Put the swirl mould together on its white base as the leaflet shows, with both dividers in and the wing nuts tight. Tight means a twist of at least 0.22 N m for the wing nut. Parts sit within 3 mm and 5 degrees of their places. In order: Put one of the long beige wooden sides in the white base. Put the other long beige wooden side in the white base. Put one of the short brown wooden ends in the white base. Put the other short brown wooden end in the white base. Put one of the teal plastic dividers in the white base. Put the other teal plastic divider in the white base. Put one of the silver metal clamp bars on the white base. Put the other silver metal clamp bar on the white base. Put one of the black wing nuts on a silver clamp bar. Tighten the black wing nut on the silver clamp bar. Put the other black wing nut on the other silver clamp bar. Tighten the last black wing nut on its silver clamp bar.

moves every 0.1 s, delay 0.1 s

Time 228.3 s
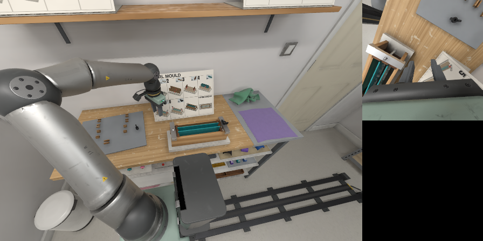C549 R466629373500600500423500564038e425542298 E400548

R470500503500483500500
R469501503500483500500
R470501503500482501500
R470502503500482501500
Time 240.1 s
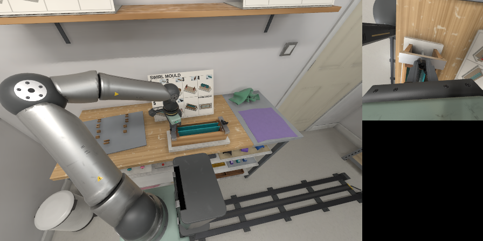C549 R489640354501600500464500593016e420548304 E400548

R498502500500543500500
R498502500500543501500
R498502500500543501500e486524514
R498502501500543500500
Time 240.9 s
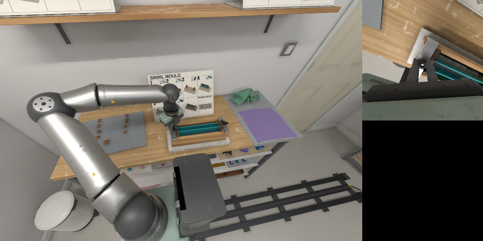C549 R489640354500600500581500559016e408568315 E400548

R498502501500543500500e493523510
R499502501500543500500
R499502501500541500500e495523510
R499502501500535500500
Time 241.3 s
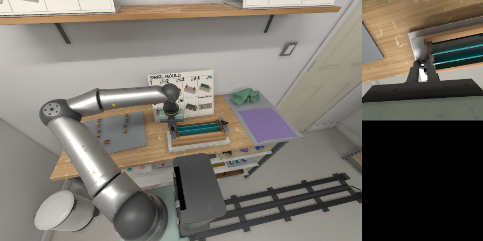C549 R489640354500600500600500497016e405578319 E400548

R499502501500528500500
R499502501500516500500
hold
hold
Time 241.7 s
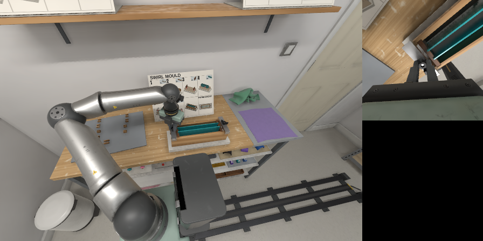C549 R489640354500600500591500459016e404583322 E400548

R499502501500500500534
hold
hold
hold
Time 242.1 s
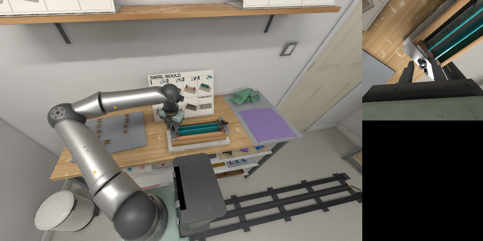C549 R489640354500600500590500457040e404583322 E400548

R500500500500498500500
R500500500500487500500
R500500500500475500500e502489495
R500500499500463500500
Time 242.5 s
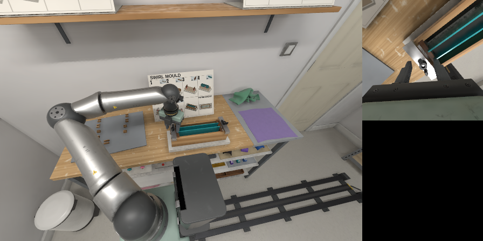C549 R489640354500600499592500461050e404582321 E400548

R500500500500454500500e504479491
R500500500500451500500
R499500500500450500500e507476489
R500499500500450500500
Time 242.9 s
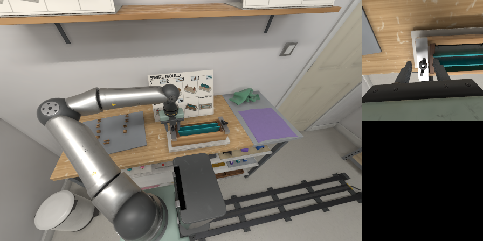C549 R488641354500600500595500530050e406573317 E400548

R500500500500450500500e511475488
R500500500500450500500
R500500500500450500500e514475487
R500500500500451500500
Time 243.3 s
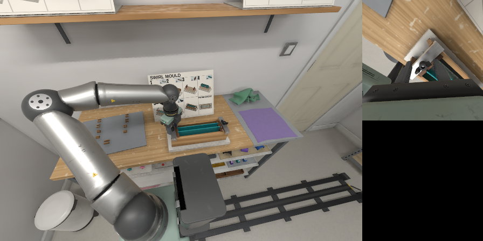C549 R488640354500600500547500588050e411562312 E400548

R500500500500451500500e517475487
R500499500500450500500
R500499500500450500500e520476486
R500500500500450500500
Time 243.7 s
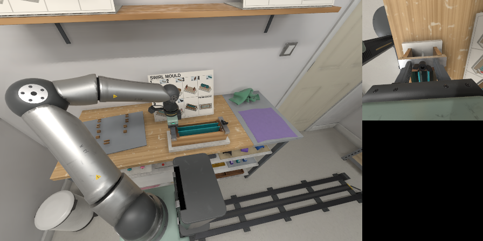C549 R488641354500600500472500596050e419550305 E400548

R500500500500452500500
R500500500500459500500e520483488
R500499500500469500500
R500499500500483500500
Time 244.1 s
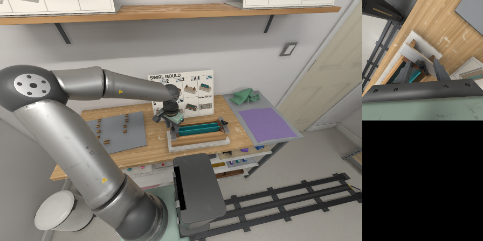C549 R488640354500600500419500559050e429541300 E400548

hold
hold
R499501500500500500484
R500500500
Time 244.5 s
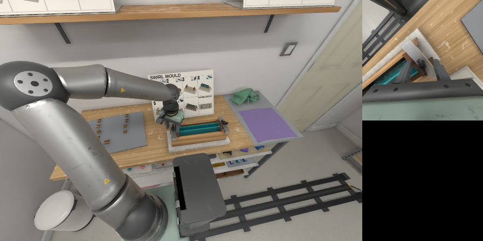C549 R488640354500600500408500540050e431539298 E400548

hold
hold
R500500500500500500466
hold
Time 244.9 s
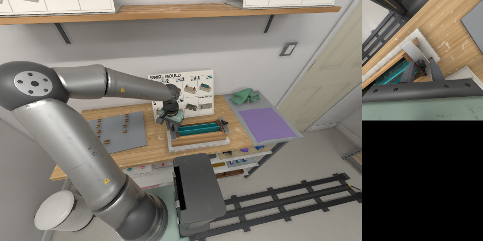C549 R488640354500600500408500540034e431539298 E400548

hold
hold
R499501500500502500500
R499501500500511500500
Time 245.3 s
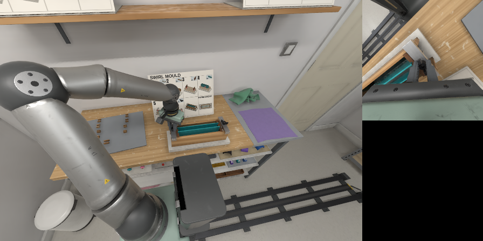C549 R489640354500600500408500540016e431539298 E400548

R500501500500522500500
R500501500500532500500e481515511
R500501500500540500500
R500501500500543500500
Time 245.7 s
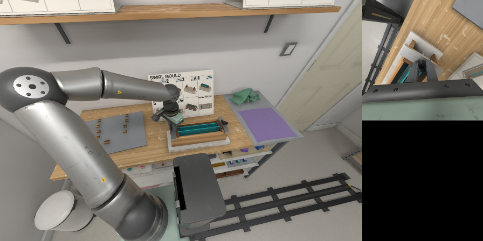C549 R488640354500600500430500572016e426543301 E400548

R500501500500542500500e480522513
R500500500500542500500
R500500500500543500500
R500500500500543500500e484524514
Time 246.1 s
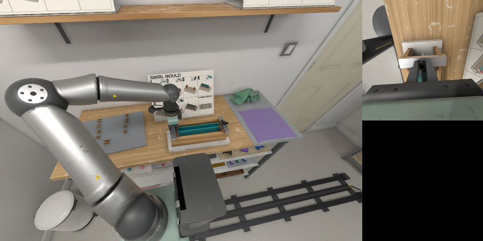C549 R488640354500600500481500598016e418552306 E400548

R500500500500542500500
R500500500500542500500
R500500500500542500500e489523512
R500500500500542500500
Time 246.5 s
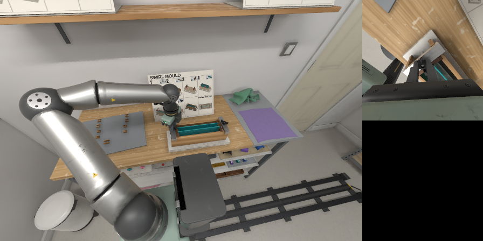C549 R488640354500600500552500585016e411561312 E400548

R500500500500543500500e491523511
R500500500500542500500
R500500500500542500500e493521510
R500500499500542500500
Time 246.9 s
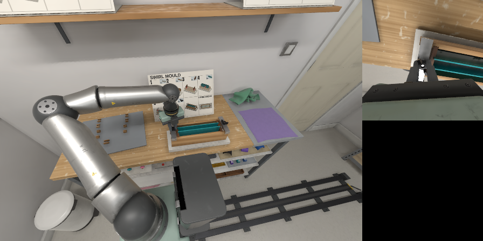C549 R489640354500600500590500543016e407571316 E400548

R500500499500542500500e495521510
R500500499500543500500
R500500499500543500500e497521509
R500500499500542500500
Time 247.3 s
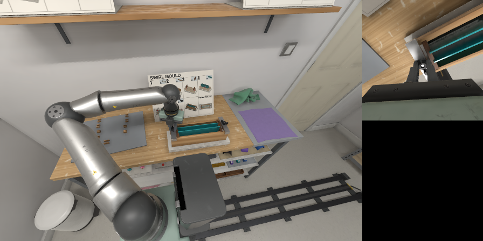C549 R489640354500600500598500479016e405581321 E400548

R500500500500541500500e498519508
R499500500500535500500
R499500500500527500500
R499500500500515500500
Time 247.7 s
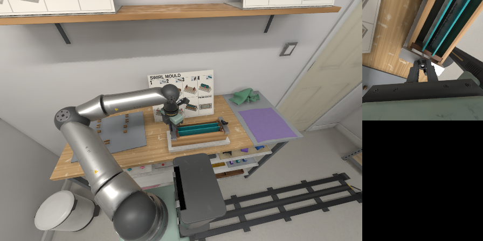C549 R489640354500600500565500424016e403589324 E400548

hold
hold
R499500500500499500534
hold
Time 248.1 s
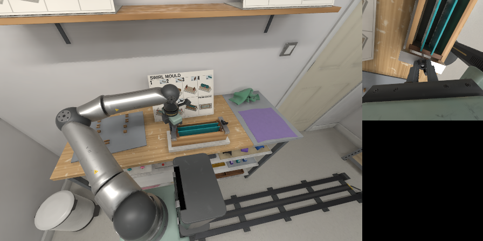C549 R489640354500600500558500418017e403590325 E400548

hold
hold
R500500500500498500500
R500500500500487500500e501497499
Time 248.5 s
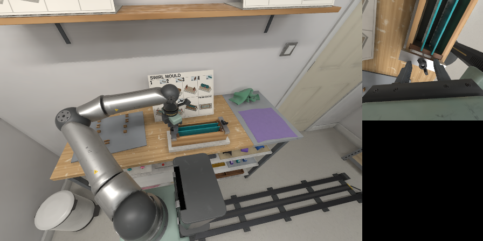C549 R489640354500600500558500419050e403590324 E400548

R500500500500474500500
R501499500500462500500e502484494
R501499500500454500500
R500500500500451500500e503478491
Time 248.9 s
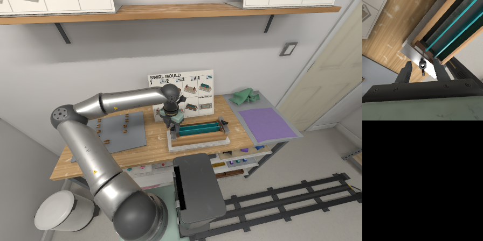C549 R489640354500600500584500446050e404586323 E400548

R500500500500450500500
R500500500500449500500e505476489
R500500500500450500500
R500500500500450500500e507476489
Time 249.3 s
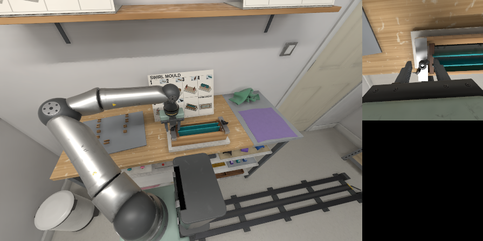C549 R489640354500600500596500529050e406575318 E400548

R500499500500450500500
R500500500500450500500
R500500500500450500500e512475487
R500499500500450500500
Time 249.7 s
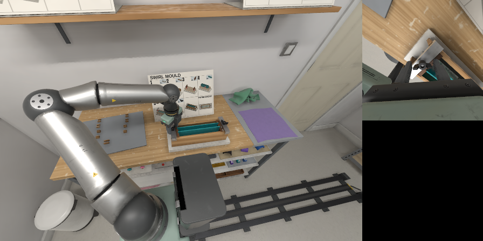C549 R488640354500600500548500588050e410563313 E400548

R500499500500450500500e515475486
R501500500500450500500
R500500500500450500500e518476486
R500500499500450500500
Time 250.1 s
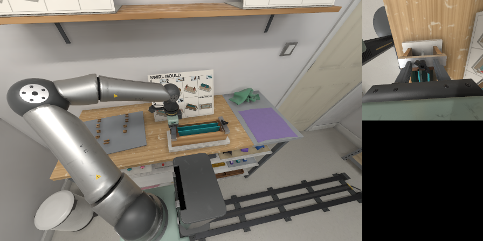C549 R489640354500600500472500596050e418552307 E400548

R500500499500450500500
R500499500500450500500e523478486
R500499501501450500500
R500500501500450500500
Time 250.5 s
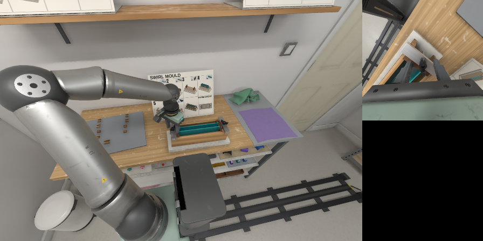C549 R489640354500600500418500557050e428542301 E400548

R501500500500450500500e526484487
R500500500500450500500
R499500500500450500500
R500500500500450500500e523489490
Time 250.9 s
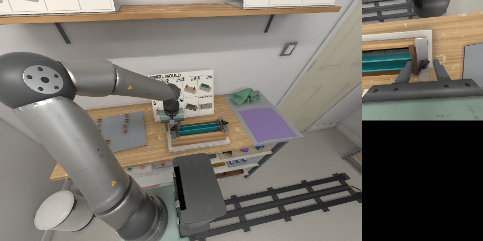C549 R489640354500600500404500473050e440534295 E400548

R500500500500450500500
R499500500500450500500
R500500500501450500500
R500500500501450500500
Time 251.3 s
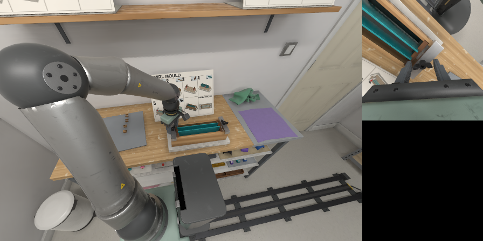C549 R489640354500600500451500413050e450529291 E400548

R500500500500450500500
R500500500500450500500e509498498
R500500500500452500500
R500500500500459500500
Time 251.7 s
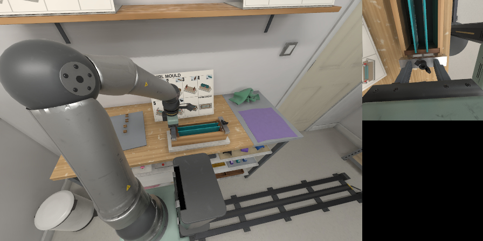C549 R489640354499600500526500403050e457528289 E400548

R501500500500468500500
R500500500500483500500
R500500500500495500500
hold
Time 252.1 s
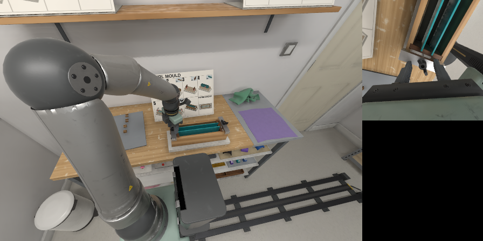C549 R489640354500600500560500420050e459527288 E400548

hold
R500500500500500500484
R499500500
hold
R500500499
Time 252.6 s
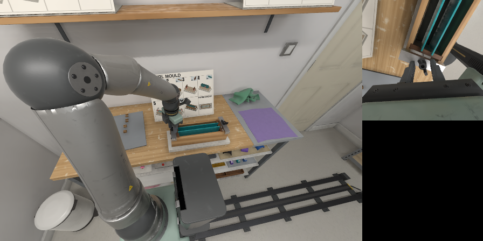C549 R489640354500600500561500421034e460527288 E400548

R500500499500501500466
hold
hold
hold
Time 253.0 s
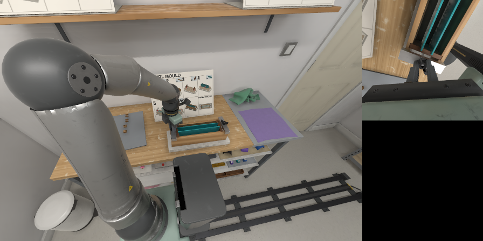C549 R489640354500600500560500420016e460527288 E400548

R500500500500501500500
R500500500500511500500
R500500500500523500500
R500500500500534500500
R500500500500542500500
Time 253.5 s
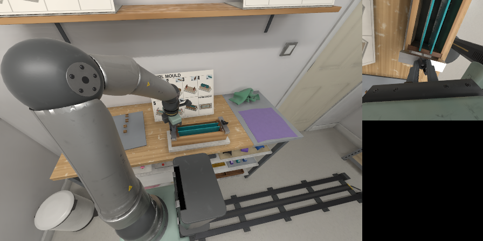C549 R489640354500600500546500411016e459527288 E400548

R500501500500544500500
R500501500500544500500e486503505
R500501500500545500500
R500500500500545500500
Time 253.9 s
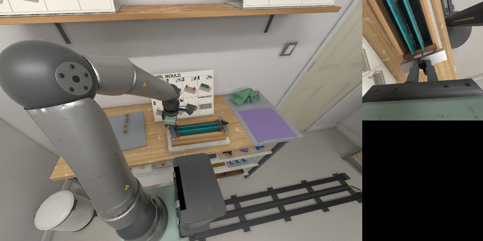C549 R489640354499600500489500401016e454528289 E400548

R500500500500545500500
R500500499500544500500e481506507
R500500499500544500500
R500500499500545500500
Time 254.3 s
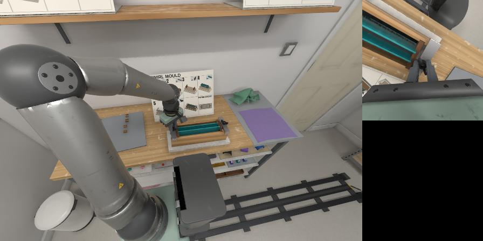C549 R489640354499600501428500431016e447530292 E400548

R500500499499545500500
R500500499499545500500e475513511
R500500499500545500500
R500500499500544500500
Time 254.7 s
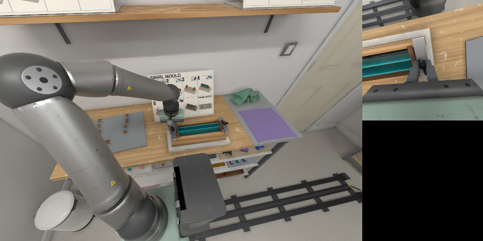C549 R489640354500600501400500502016e437535295 E400548

R500500499499544500500e474518513
R500500499499545500500
R499500499500545500500e475521514
R499500499500544500500
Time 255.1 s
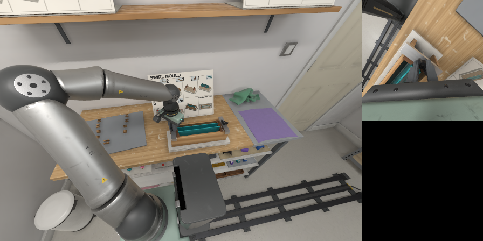C549 R489640354500600500424500565016e427542301 E400548

R499500499500544500500
R499500499500545501500e480524513
R499500499500545501500
R499500499500544500500
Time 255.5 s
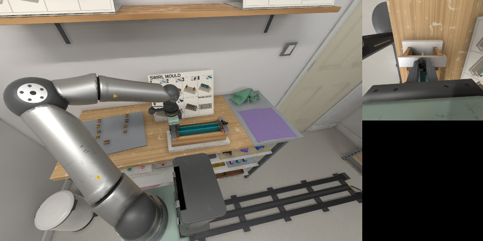C549 R488640354501600501475500597016e417552307 E400548

R499499499500544500500e486523513
R499499499500545501500
R499499500500545501500e489524513
R500499500500545500500
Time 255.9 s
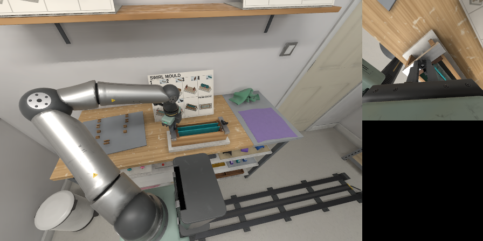C549 R489641354500600500550500587016e410563312 E400548

R500499500500545500500
R500499500500544500500e493523511
R500499501500544500500
R500499501500545500500
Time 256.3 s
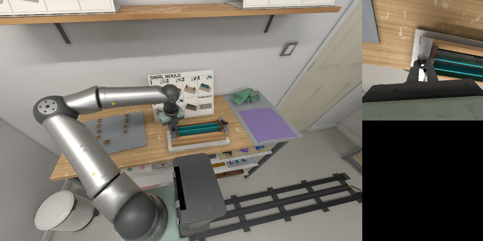C549 R489640354500600500594500535016e406573317 E400548

R500499501500545500500e496522510
R500499501500545500500
R500499500500545500500e498521509
R500499500500543500500
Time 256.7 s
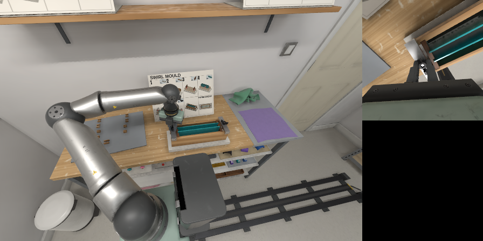C549 R489640354500600500594500466016e404583321 E400548

R500499500500537500500e499516507
R500499499500528500500
R500499499500516500500
hold
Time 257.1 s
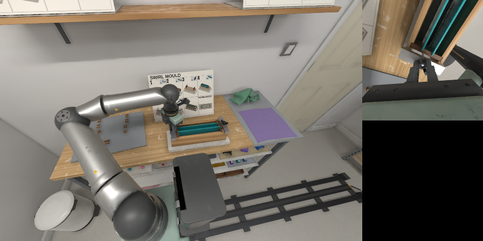C549 R489641354500600500562500421016e403590324 E400548

hold
R500499499500500500534
hold
hold
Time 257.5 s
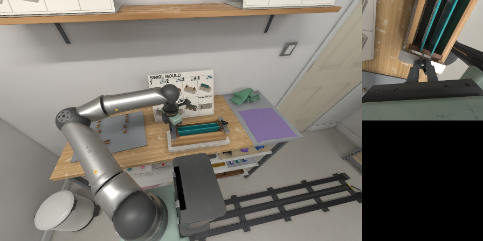C549 R489640354500600500558500418027e403590324 E400548

hold
R500500500500497500500
R500500500500487500500e501496499
R500500500500474500500
